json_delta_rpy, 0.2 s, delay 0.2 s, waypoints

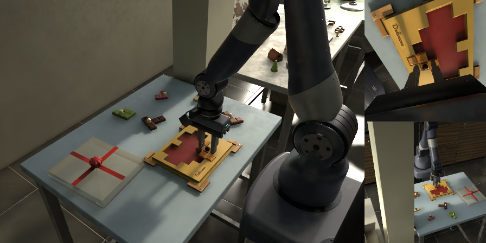R 354 -3 28, 0 -1 -100, 100 -2 0, 32. Base. Camera 2 622 660, 46 -65 -60, -81 -58 0

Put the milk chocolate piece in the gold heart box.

{"arm": {"position": {"x": 0.0, "y": 0.0, "z": 10.0}, "rotation": {"roll": 0.1, "pitch": -0.1, "yaw": 0.5}}}
